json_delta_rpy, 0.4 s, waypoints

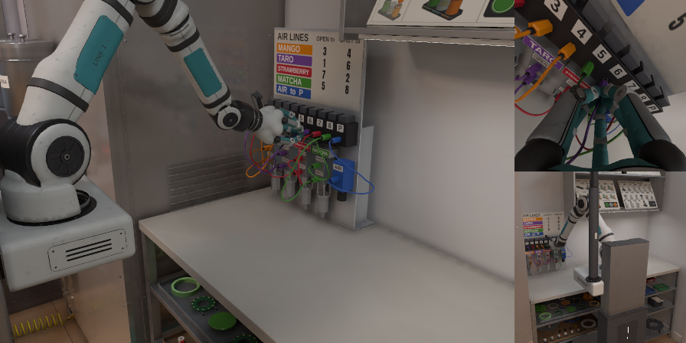R 754 165 280, 94 -1 -34, -6 -99 -13, 5, tips 0 -11 148, 10 -4 147, 5 7 146, -6 9 148, -9 -4 147. Base. Camera -81 -814 594, 55 77 -32, 81 -58 0

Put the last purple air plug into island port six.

{"arm": {"position": {"x": 15.0, "y": 0.3, "z": 3.5}, "rotation": {"roll": 0.1, "pitch": 0.5, "yaw": 0.0}, "grip": 0.00, "thumb": {"thumb_x": 0.0, "thumb_y": 3.2, "thumb_z": -1.5}, "index": {"index_x": -6.7, "index_y": 2.2, "index_z": -3.7}, "middle": {"middle_x": -4.2, "middle_y": -8.3, "middle_z": -5.7}, "ring": {"ring_x": 7.7, "ring_y": -11.4, "ring_z": -7.7}, "little": {"little_x": 9.6, "little_y": 3.5, "little_z": -5.8}}, "base": {"forward": 0.1, "left": 0.1, "turn_left": 0.0}}
